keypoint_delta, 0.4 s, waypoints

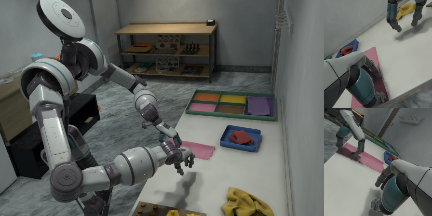R 45 963 1205, 10 98 14, 57 -17 80, 40, tips 21 28 153, 30 88 155, 6 88 154. L -27 1002 1443, 0 100 0, -96 0 29, 42, tips 21 -27 153, 30 -91 154, 6 -88 154. Base. Camera 1024, -3 45 89, 100 7 0

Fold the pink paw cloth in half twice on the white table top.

R500500500497501496503499503t500500500i500500500m500500500 L500496500496501500505501498t500501500i499501500m500498500 B500500500
